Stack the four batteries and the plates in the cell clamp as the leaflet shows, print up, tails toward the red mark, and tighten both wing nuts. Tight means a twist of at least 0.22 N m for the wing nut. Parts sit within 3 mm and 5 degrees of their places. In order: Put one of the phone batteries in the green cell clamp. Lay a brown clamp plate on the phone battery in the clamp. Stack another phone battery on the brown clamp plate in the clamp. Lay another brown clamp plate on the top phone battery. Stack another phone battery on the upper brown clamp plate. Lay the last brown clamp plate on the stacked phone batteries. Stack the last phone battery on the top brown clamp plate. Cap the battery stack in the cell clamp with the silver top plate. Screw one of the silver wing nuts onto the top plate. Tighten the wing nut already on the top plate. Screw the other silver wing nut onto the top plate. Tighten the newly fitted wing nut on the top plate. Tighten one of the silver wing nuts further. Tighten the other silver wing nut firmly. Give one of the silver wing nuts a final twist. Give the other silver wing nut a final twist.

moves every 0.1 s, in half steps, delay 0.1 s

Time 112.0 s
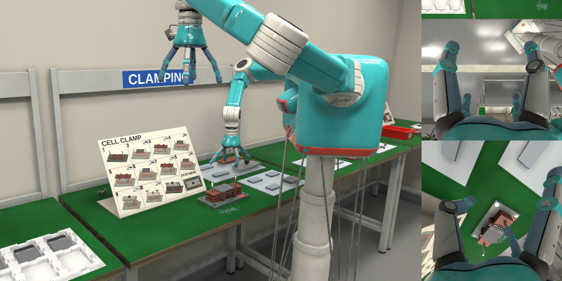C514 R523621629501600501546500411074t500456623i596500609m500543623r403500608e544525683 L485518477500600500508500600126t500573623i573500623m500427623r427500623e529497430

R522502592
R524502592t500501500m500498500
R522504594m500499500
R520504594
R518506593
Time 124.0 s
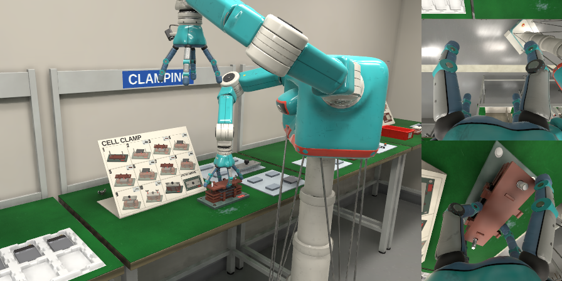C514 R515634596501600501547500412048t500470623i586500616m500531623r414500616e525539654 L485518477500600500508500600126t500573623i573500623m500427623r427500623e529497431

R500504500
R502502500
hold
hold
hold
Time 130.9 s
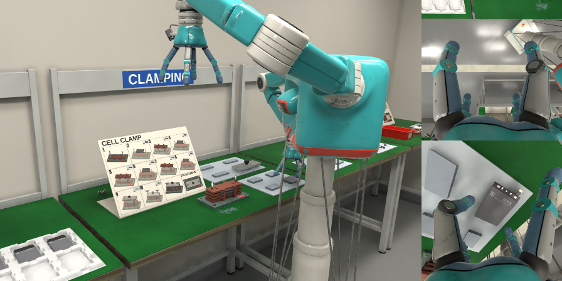C514 R596639646501600500545500411077t500455623i595500610m500545624r410500614e573539696 L485518477500600500508500600126t500573623i573500623m500427623r427500623e529497430

hold
hold
hold
R502510500e510508501
R504524500500502500500e520518500
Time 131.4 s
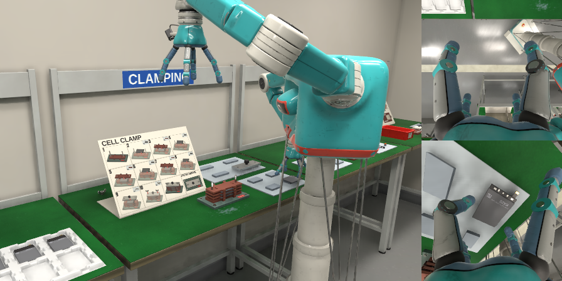C514 R597639646500600500545500411077t500455623i595500610m500545624r410500614e574539696 L485518477500600500508500600126t500573623i573500623m500427623r427500623e529497430

R506528499e522522500
R502526500e518518500
R500514500
R500502500
hold
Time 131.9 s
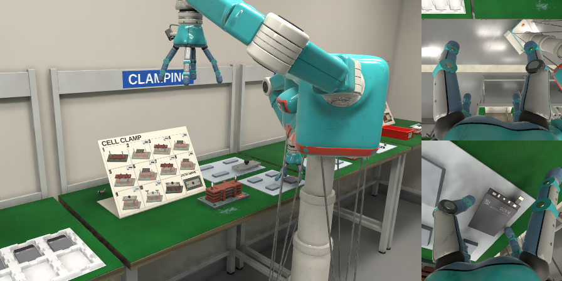C514 R598646646500600500545500410077t500455623i595500610m500545624r410500614e579544696 L485518477500600500508500600126t500573623i573500623m500427623r427500623e529497430

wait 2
R502498500
R502500500t500504500m500496500r494500495e510502503
R502500500t500505500
Rt500505500m500495500
Rt500505500m500495500r497500497
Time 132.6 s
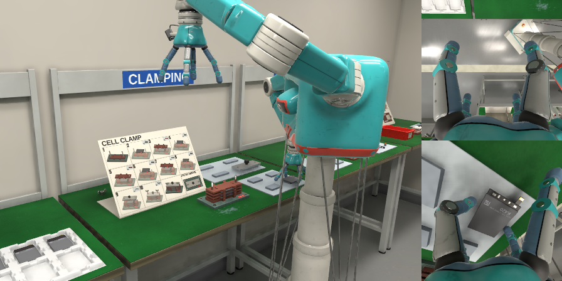C514 R598646646500600500545500410070t500459623i595500610m500542624r406500611e580544696 L485518477500600500508500600126t500573623i573500623m500427623r427500623e529497430

Rt500505500m500495500
Rt500505500m500494500
Rt500505500m500494499
Rt500501500m500498499
Rt500504499i500500499m500493498r498500498
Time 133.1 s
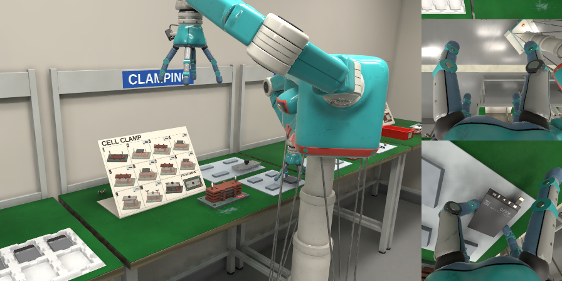C514 R598646646500600500545500410059t500464624i595500610m500537624r407500611e580544696 L485518477500600500508500600126t500573623i573500623m500427623r427500623e529497430

Rt500505498i498500502m500492498r501500501
Ri497500503r502500502
Rt500505499i497500502r502500502
Ri497500502m500492499r502500502
Ri497500502
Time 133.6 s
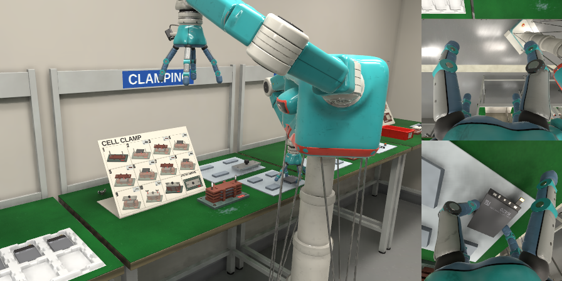C514 R598646646500600500545500410058t500465623i590500614m500536623r409500613e580544696 L485518477500600500508500600126t500573623i573500623m500427623r427500623e529497430

Ri496500503
hold
hold
R500480500r501500501e515484508
R496462502
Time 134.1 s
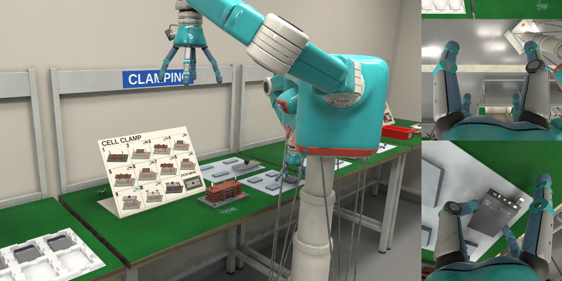C514 R598646646500600500545500411058t500464623i586500617m500536623r411500614e580544696 L485518477500600500508500600126t500573623i573500623m500427623r427500623e529497430

R479458506e511456513
R455460509
R429466512
R411470510
R411474499
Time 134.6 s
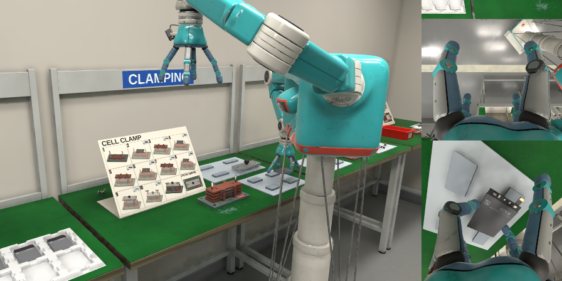C514 R585636648500600500545500411058t500464623i586500617m500536623r412500615e581533699 L485518477500600500508500600126t500573623i573500623m500427623r427500623e529497430

R418474487
R425472476
R428470467
R431470461e439492478
R431472459
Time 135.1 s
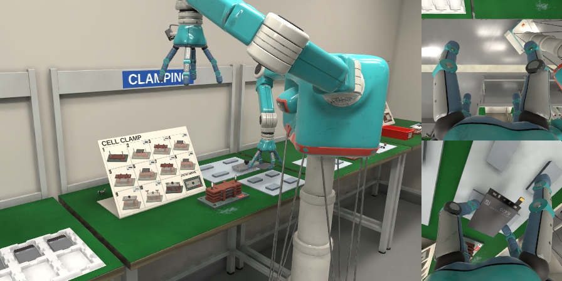C514 R563629642500600500545500410058t500464623i586500617m500536623r412500615e568527696 L485518477500600500508500600126t500573623i573500623m500427623r427500623e529497430

R433474457
R433478455500498502500
R436484450
R438488446
R442490442
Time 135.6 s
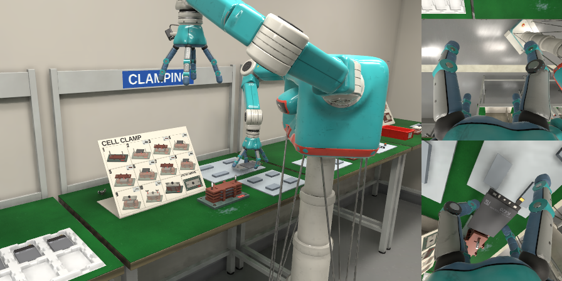C514 R545625630499600500545501411058t500464623i586500617m500536623r412500615e551526688 L485518477500600500508500600126t500573623i573500623m500427623r427500623e529497430

R445490439
R449490435e442506444
R450490431
R448494431
R447498433
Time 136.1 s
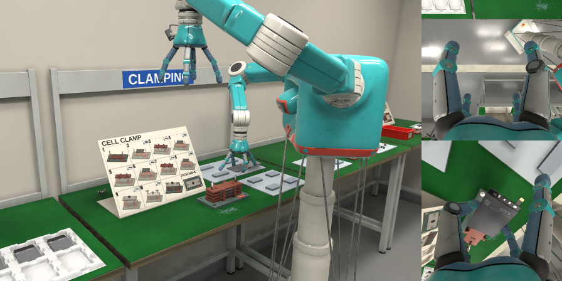C514 R530623612500600501545501411058t500464623i586500617m500536623r412500615e535528673 L485518477500600500508500600126t500573623i573500623m500427623r427500623e529497430

R447500433
R449502437
R459504454
R473506473
R487504487
